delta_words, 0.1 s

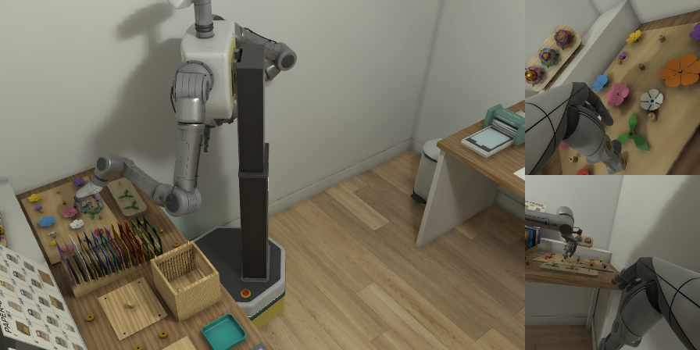R -313 1291 1864, -34 78 -52, -88 -47 -12, 104, tips 9 -10 133, 25 112 135, 6 113 135, -11 113 131. L -674 1320 1453, 3 99 -11, 96 0 26, 14, tips 16 -29 122, 18 -72 124, 7 -46 80, -11 -43 72. Base. Camera 1349, 0 62 79, 100 0 0

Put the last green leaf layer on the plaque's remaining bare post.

R right 0 tipaway 0t500500500i500500500m500500500r500500500 L right 1 down 2 ccw 1 close 1t500500500i500500500m500500500r500500500 B500500500
